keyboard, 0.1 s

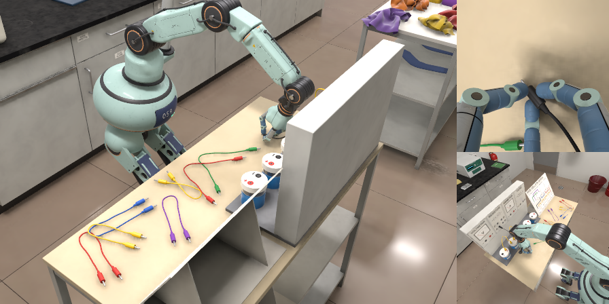R 158 969 1359, -32 90 31, 64 44 -63, 12, tips 0 -15 145, 12 6 144, -12 6 144. Base. Camera 984, 1 61 79, 100 -2 0

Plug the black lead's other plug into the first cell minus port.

> r2 x12
